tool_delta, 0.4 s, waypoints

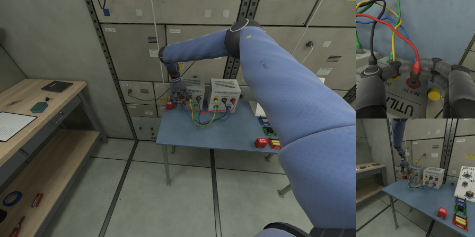R 26 640 836, 22 98 1, -97 22 -3, 13, tips 0 -18 157, 15 16 159, -15 19 160. Base. Camera 760, 0 70 72, 100 0 0

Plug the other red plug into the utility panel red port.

R490502505500500500487t500509496i500494497m500490496 B500500500
